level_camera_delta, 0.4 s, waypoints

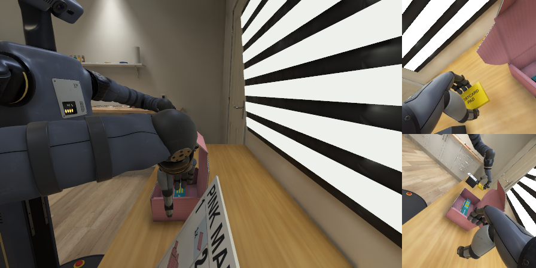R -64 235 389, -1 99 16, -7 -16 99, 69, tips 15 5 124, 21 88 125, 4 88 125, -12 89 121, -28 91 109. L -59 260 853, 1 100 1, -100 1 -7, 52, tips 15 -13 125, 21 -79 126, 4 -80 125, -12 -79 122, -27 -75 109. Base. Camera 376, 0 22 98, 100 -2 0

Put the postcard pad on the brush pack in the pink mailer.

R500500500500500500501t500500501m500500500r500500500l500500500 L472495433500500501485t501494499i500503500m500502500r500502500l500500500 B500500500
